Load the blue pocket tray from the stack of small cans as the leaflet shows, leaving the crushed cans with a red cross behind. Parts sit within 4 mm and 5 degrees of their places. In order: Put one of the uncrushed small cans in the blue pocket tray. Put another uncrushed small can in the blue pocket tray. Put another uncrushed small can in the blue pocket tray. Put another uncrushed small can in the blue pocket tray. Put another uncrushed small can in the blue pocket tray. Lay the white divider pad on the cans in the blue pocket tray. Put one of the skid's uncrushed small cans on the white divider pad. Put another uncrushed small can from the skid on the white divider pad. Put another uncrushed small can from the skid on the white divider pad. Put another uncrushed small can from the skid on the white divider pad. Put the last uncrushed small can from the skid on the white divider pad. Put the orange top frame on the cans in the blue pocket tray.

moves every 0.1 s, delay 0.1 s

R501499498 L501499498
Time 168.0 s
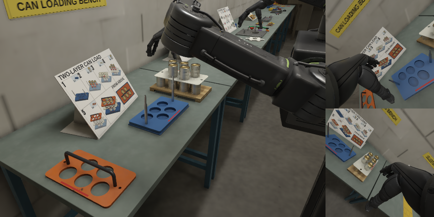C529 R603551543500600500412500548080t513490603i518589604m503589605r489590602l476588586e688532503 L500565473500600500588500452081t513510603i518411604m503411605r489410602l476412586e513526385

hold
Ri501500500r500491501l500498501
Rm501500500r500464495l502480506
Ri502500500m502500500r502446473l505455497
Rr502455456l506448474
Rl504465460
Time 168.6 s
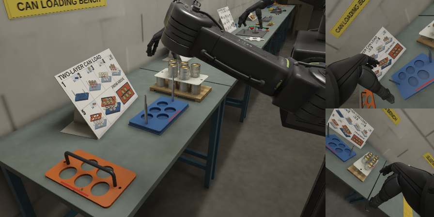C529 R603551543500600500412500548080t513490603i519589604m504589605r489555597l478567591e688532503 L500565473500600500588500452081t513510603i518411604m503411605r489410602l476412586e513526385

Rr501496480
Rl500499487
Rr500500498l501500498
Rr500501496l500501498 L499495496
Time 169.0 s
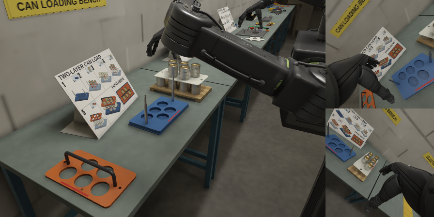C529 R603551543500600500412500548080t513489603i520589604m505589605r492533559l482532553e688532503 L500565473500600500588500452081t513510603i518411604m503411605r489410602l476412586e513526385

Rr500500498l501500498 L497489492e504488494
Rr500500498 L494487482500502500500e504481482
R500499498r500500499l500500499 L491490469500506500500e503478466
L487498456500510500500e497487451
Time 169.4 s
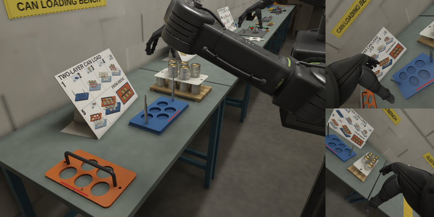C529 R603551543500600500412500548080t513489603i520589604m505589605r492533557l483532551e688532503 L499563471500600500587500451081t513510603i518411604m503410605r489410602l476412586e514523383

L483507446500512500500e492501441
L480514441500514500500e490513436
L479518440500517500500e492521434
L481518443500519499500
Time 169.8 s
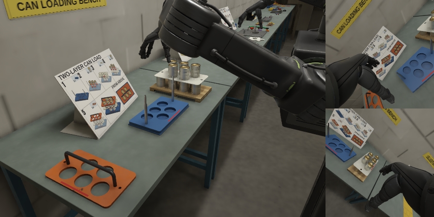C529 R603551543500600500412500548080t513489603i520589604m505589605r492534556l482533550e688532503 L493564455499600500580501440081t513510603i518411604m503410605r489410602l476412586e512521364

L484515448500521499500
L486512454500521500500
L488510460500522500500
L487510459500522500500
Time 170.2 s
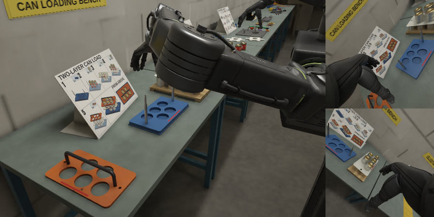C529 R603551543500600500412500548080t513489603i520589604m505589605r492534556l482533550e688532503 L487570437500600500564500423081t513510603i518411604m503410605r489410602l476412586e512530343

L486512454499522500500
L483512447500520500500
L482513441500518500500e517521459
L481514438500515500500
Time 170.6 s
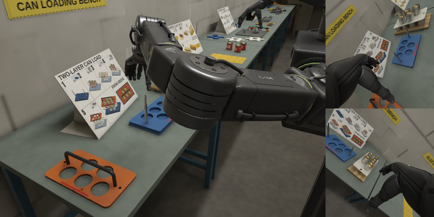C529 R603551543500600500412500548080t513489603i520589604m505589605r492534556l482533550e688532503 L483574422500600500542500409081t513510603i518411604m503410605r489410602l476412586e515539329

L482515439500514500500
L483518444499511500500
L484520451499507500500
L488521463499504500500
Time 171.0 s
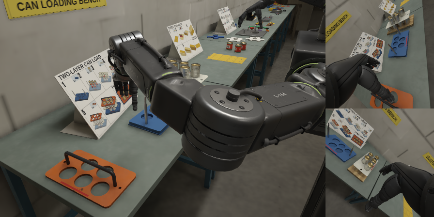C529 R603551543500600500412500548080t513489603i520589604m505589605r492534556l482533550e688532503 L476579401500600501526501403081t513510603i518411604m503410605r489410602l476412586e521546317

L492521475
L497517486
hold
hold
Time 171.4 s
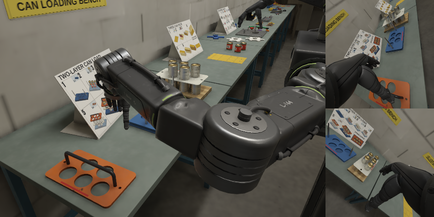C529 R603551543500600500412500548080t513489603i520589604m505589605r492534556l482533550e688532503 L473586391500600500523500403081t513510603i518411604m503410605r489410602l476412586e524550312

hold
hold
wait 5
R499502501499499501500 L501499499
R495507505496498503500
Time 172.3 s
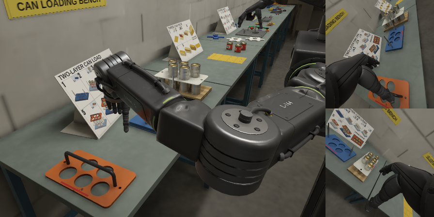C529 R603551543500600500412500548080t513489603i520589604m505589605r492534556l482533550e688532503 L473587391500600500523500403081t513510603i518411604m503410605r489410602l476412586e525550312

R487515511493495506500e492519518
R478523516489492509500e486530527 L501499500
R465533519486489512500e475537536
R451541519484486513500e464540541
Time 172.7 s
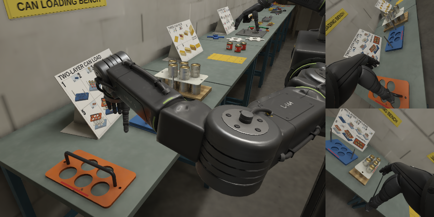C529 R599555545494600492410498543080t513489603i520589604m505589605r492534556l482533550e685537508 L473587391500600500523500403081t513510603i518411604m503410605r489410602l476412586e525550312

R435548515484483512500e451541545
R420551507486480511500e437537545
R408552497489478508500e424531542 Le501500500
R400549488494478505500
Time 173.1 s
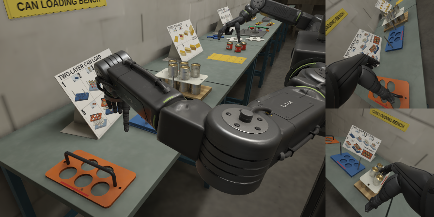C529 R578571551484594471404492526080t513489603i520589604m505589605r492534556l482533550e670551523 L473587391500600500523500403081t513510603i518411604m503410605r489410602l476412586e525550312

R398543480500478502500e406517527
R401536475506478500500
R408525474513480499500
R419515477518482498500
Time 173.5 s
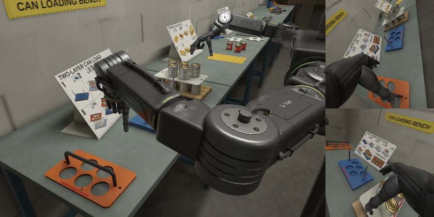C529 R544586545490592463401490500080t513489603i520589604m505589605r492534556l482533550e639558533 L473587391500600500523500403081t513510603i518411604m503410605r489410602l476412586e525550312

R432505482521485498500e427449489 Le500500501
R445497488522488498500e440437484 L502499499
R457489498523491499500e451437481
R469484506521494500500e462455481 Le499497501
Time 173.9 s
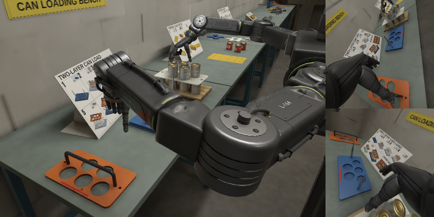C529 R519591538499598480403495477080t513489603i520589604m505589605r492534556l482533550e612551531 L473587391500600500523500403081t513510603i518411604m503410605r489410602l476412586e525550312

R481487504514496501500e475477487
R491493502508498501500
hold
R500499500
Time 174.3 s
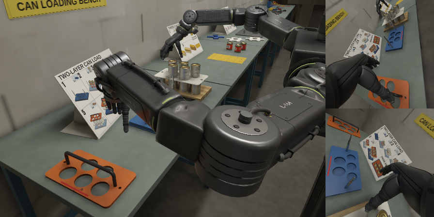C529 R510587540500600499404500471080t513489603i520589604m505589605r492534556l482533550e603539526 L473587391500600500523500403081t513510603i518411604m503410605r489410602l476412586e525550312

hold
hold
hold
R502499500
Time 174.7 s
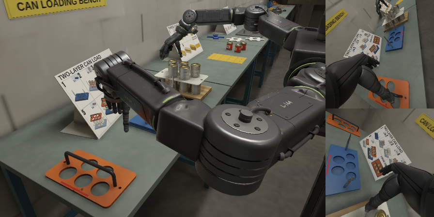C529 R510587540500600500404500471080t513489603i520589604m505589605r492534556l482533550e602539526 L473587391500600500523500403081t513510603i518411604m503410605r489410602l476412586e525550312

hold
R503499500
R503499500
R503499500
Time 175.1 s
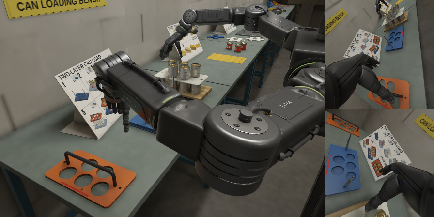C529 R510587540500600500404500471080t513489603i520589604m505589605r492534556l482533550e603539526 L473587391500600500523500403081t513510603i518411604m503410605r489410602l476412586e525550312

hold
hold
B500499500
B504493499
B512481498
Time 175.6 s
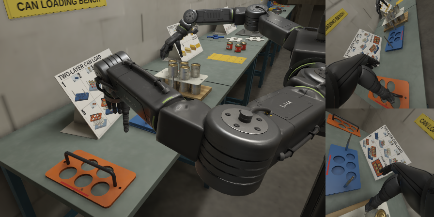C529 R511587540500600500404500471080t513489603i520589604m505589605r492534556l482533550e603539526 L473587391500600500523500403081t513510603i518411604m503410605r489410602l476412586e525550312

B519468497
B525458497
R502503506 B529453496
B530451495
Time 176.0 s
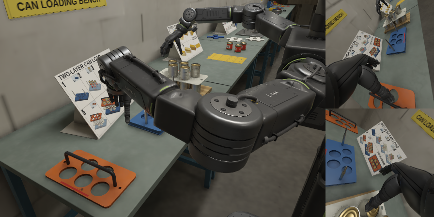C529 R511587555500600500404500472080t513489603i520589604m505589605r492534556l482533550e603539541 L472587406500600500522500402081t513510603i518411604m503410605r489410602l476412586e523549327

B528454496
B523460497
B517471497
B510484498
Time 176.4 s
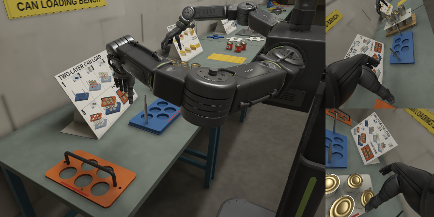C529 R512587580500600500404500473080t513489603i520589604m505589605r492534556l482533550e604539564 L471587432500600500521500402081t513510603i518411604m503410605r489410602l476412586e522550351

hold
hold
hold
hold
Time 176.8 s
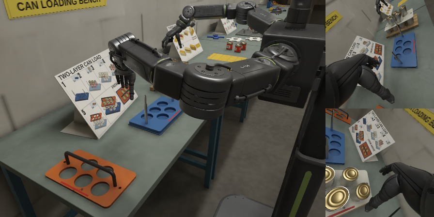C529 R512587585500600500404500473080t513489603i520589604m505589605r492534556l482533550e605539569 L471587436500600500521500402081t513510603i518411604m503410605r489410602l476412586e522550356

hold
hold
hold
hold
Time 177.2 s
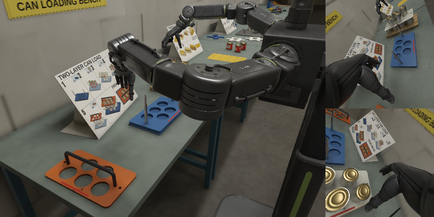C529 R512587585500600500404500473080t513489603i520589604m505589605r492534556l482533550e604539569 L471587437500600500521500402081t513510603i518411604m503410605r489410602l476412586e521550356

hold
hold
hold
hold
